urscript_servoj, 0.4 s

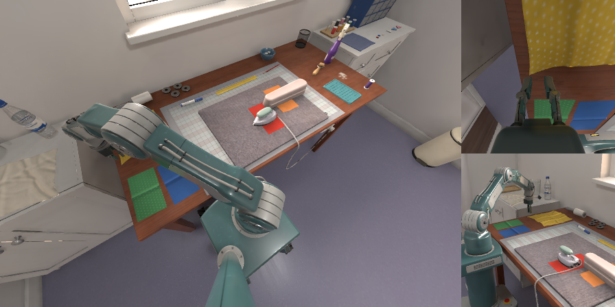R joints -35 53 66 0 61 34, 545 373 49, 0 0 -100, 2 -100 0, 20. Base. Camera -2 122 665, 41 -26 -87, -54 -84 0
servoj([-0.6165, 0.9306, 1.1573, -0.0007, 1.0574, 0.5971])
rq_move(183)
set_base([0.000, 0.000, 0.0000])

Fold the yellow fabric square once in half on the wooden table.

servoj([-0.6186, 0.9951, 1.1443, -0.0006, 1.0062, 0.5903])
